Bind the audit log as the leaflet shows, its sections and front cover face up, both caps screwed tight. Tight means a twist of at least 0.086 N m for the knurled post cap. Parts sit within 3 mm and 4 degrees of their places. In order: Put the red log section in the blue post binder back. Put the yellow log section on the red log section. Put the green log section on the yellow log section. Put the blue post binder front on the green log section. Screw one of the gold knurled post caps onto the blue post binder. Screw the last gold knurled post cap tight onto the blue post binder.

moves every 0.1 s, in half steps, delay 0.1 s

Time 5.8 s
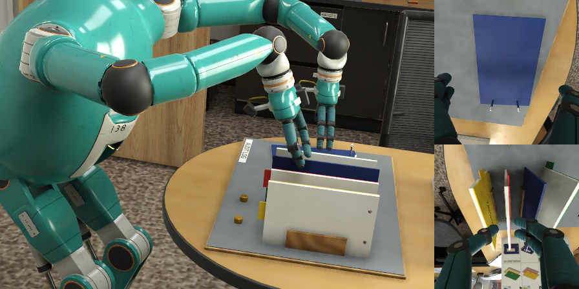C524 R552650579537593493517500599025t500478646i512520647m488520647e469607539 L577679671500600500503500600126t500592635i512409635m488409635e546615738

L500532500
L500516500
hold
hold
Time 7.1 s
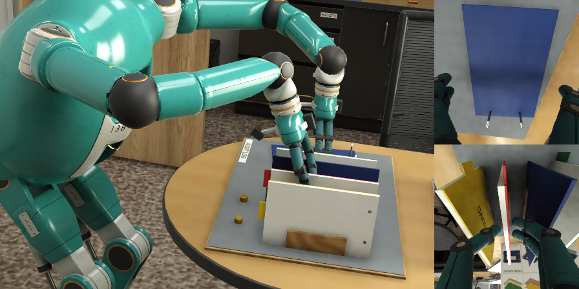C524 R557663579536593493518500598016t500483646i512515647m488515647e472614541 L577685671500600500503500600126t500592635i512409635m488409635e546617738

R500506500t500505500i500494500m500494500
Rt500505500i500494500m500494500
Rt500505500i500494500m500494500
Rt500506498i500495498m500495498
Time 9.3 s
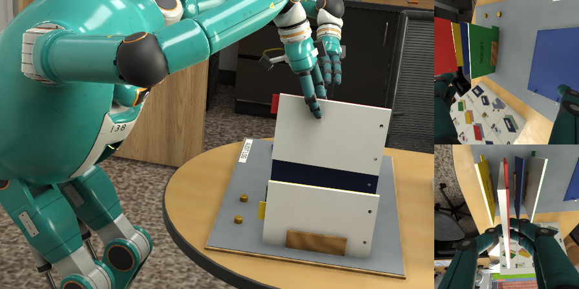C524 R558621586537593499516494599001t500490645i512508646m488509646e476595547 L576640660498565424502576565126t500590636i512411637m488411637e531608762

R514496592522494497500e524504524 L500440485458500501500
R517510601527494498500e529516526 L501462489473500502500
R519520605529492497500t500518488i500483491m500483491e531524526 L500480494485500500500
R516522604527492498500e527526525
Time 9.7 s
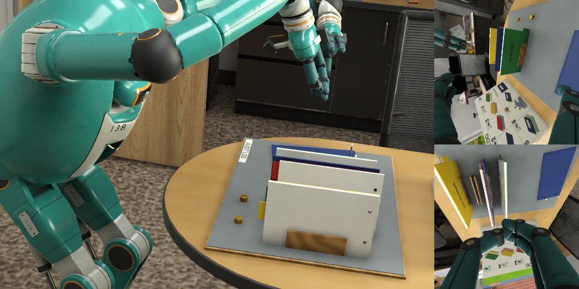C524 R561623605538591516512478597000t500501639i512500643m488500642e482597553 L576632658498551414502586551126t500590636i512411637m488411637e529608765

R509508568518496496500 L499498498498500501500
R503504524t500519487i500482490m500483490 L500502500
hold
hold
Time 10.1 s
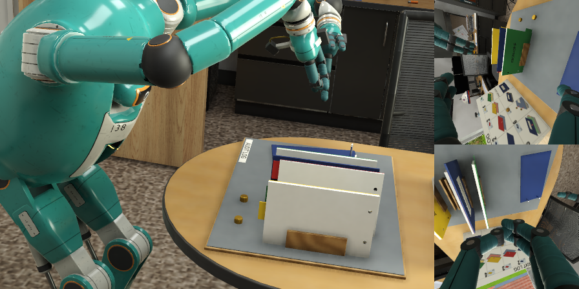C524 R562624614539589524510470595000t500501640i512499643m488499643e484599555 L576632658497550413502587550126t500590636i512411637m488411637e529608765

Rt500514491i500487493m500488494 L500500500
Rt500510494i500491495m500492496
R500506494503500501500t500506496i500495497m500495498
R499512484504498505500t500495501i500505501m500505501
R495524466510498512500t500485503i500514503m500515503
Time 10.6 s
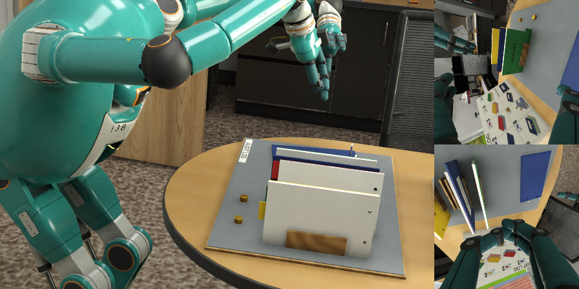C524 R562626612538589525509469595000t500499641i512502644m488501644e483600555 L576632658497550413502587550126t500590636i512411637m488411637e529608765

R494538449514496517500t500482504i500516503m500516503
R492548435517496520500m500514503
R491550432517494522500t500493502i500507501
R493552431519494521500i500502500m500502500
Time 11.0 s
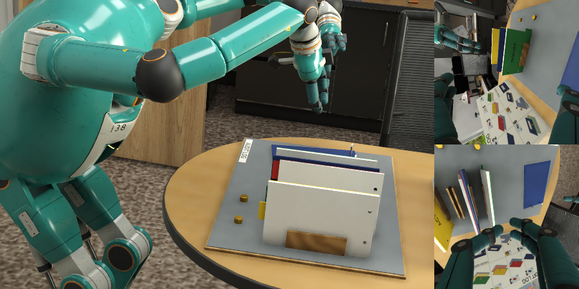C524 R560635600524590537511460591017t500482644i512517647m488516647e481607550 L576632658497550413502587550126t500590636i512411637m488411637e529608765

R493554433519494521500
R493552439515496520500t500501501i500499500
R493550452511498515500m500499500
R495546466507498508500
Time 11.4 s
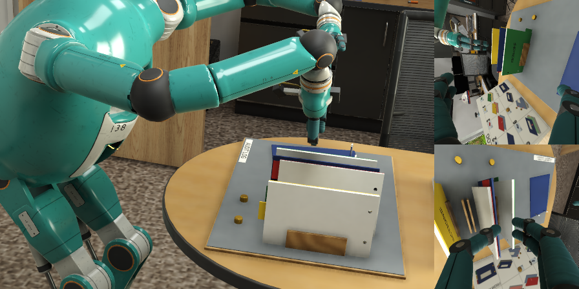C524 R559644589511587547514451586017t500482645i512517647m488516647e480614549 L576632658497550413502587550126t500590636i512411637m488411637e529608765

R497542476t500501500
R498532486t500501500i500499500m500499500
R498522492e494506494
R499512496e499498496
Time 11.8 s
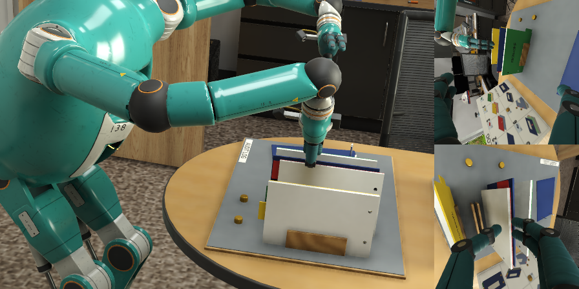C524 R558653584509586549515450585015t500483645i512516647m488515647e479618548 L576632658497550413502587550126t500590636i512411637m488411637e529608765

hold
hold
hold
hold
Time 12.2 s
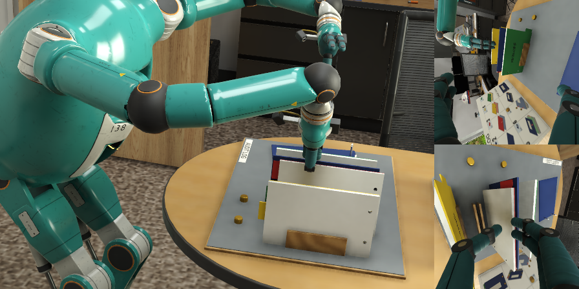C524 R558653584509587549515450585014t500484645i512515647m488515647e479618547 L576632658497550413502587550126t500590636i512411637m488411637e529608765

R501502502
R502506506
R501508508
R501508508
R500510506
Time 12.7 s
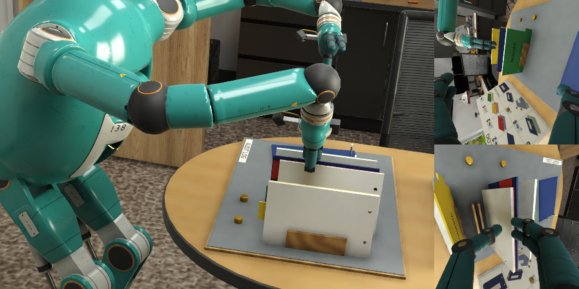C524 R558655585509587549515450585014t500484645i512515647m488515647e479618548 L576632658497550413502587550126t500590636i512411637m488411637e529608765

R502510506
R501508504
R501506502
R500506500
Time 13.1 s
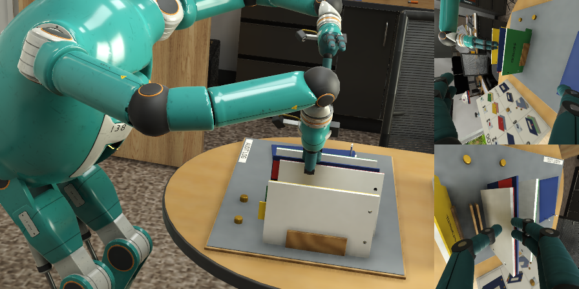C524 R558656586509587549515450585014t500484645i512515647m488515647e479619548 L576632658497550413502587550126t500590636i512411637m488411637e529608765

R500506500
R500506500
R500504500
R500504500
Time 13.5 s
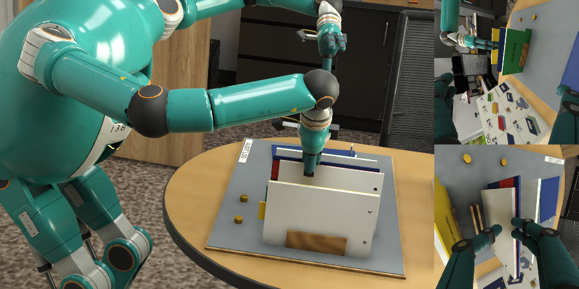C524 R558658586509587549515450585014t500484645i512515647m488515647e479620548 L576632658497550413502587550126t500590636i512411637m488411637e529608765

R500506500
R500506500
R500500500
Ri500499499
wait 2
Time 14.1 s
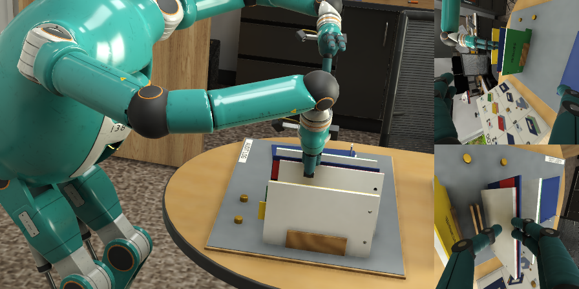C524 R558658586509587549515450585014t500484645i512515646m488515647e479620548 L576632658497550413502587550126t500590636i512411637m488411637e529608765

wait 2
R500502500
hold
R499504496
R498504494i500500501
R499502490
R498502486
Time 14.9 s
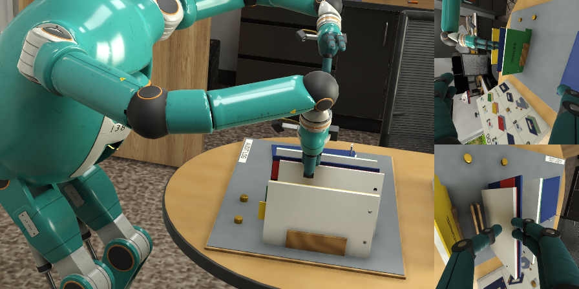C524 R558658585509586549515450585015t500484645i512516647m488516647e479620547 L576632658497550413502587550126t500590636i512411637m488411637e529608765

R497504484m500498499
R497504484
R496504482
R496504482i500498499
